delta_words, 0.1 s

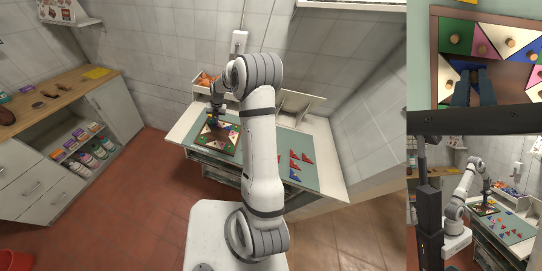R 74 587 615, 0 100 0, 99 0 -17, 11. Base. Camera 662, 0 76 65, 100 0 0

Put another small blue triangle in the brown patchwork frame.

R left 16 down 8 away 2 ccw 1 close 11 B500500500
